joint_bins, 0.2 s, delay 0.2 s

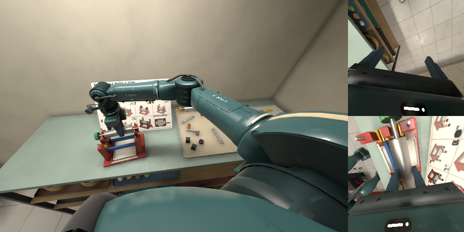R joints 82 8 -90 66 -97 87 -16, 531 -12 133, -1 -1 -100, 96 -28 0, 33. L joints 96 102 -83 129 -83 101 -123, 275 419 253, 0 0 -100, -50 87 0, 110. Torso joints 449. Base. Head -31 43. Camera 100 -43 562, 62 -38 -69, -52 -86 0

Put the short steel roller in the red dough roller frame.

124 128 126 128 126 123 128 0 128 128 128 128 128 128 128 255 128 128 128 128 128 128
